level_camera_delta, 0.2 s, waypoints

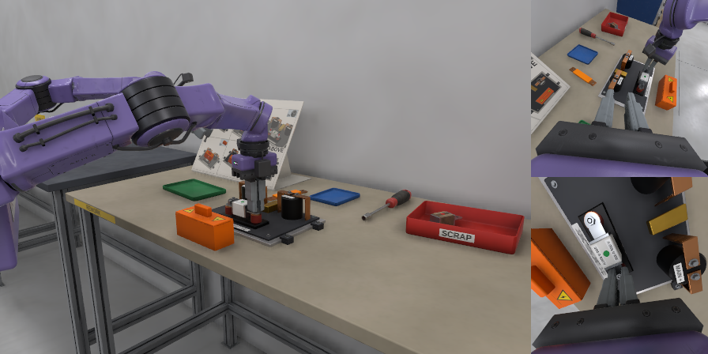R -30 318 968, 0 100 0, 85 0 53, 9. L -173 175 1189, 71 58 -40, -49 0 -87, 22. Base. Camera 381, -1 25 97, 100 2 0

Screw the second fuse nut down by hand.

R500499500500500500515 L500500500 B500500500
